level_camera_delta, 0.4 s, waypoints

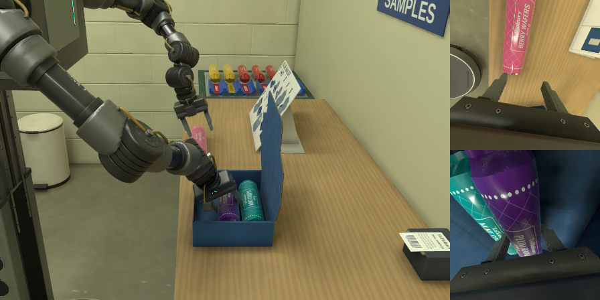R 26 713 1129, 42 81 40, -88 47 -4, 63. L -73 627 1483, 33 94 5, 94 -33 2, 70. Base. Camera 757, 1 43 90, 100 -3 0

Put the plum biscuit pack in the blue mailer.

R508508499500501500515 L500500500 B500500500
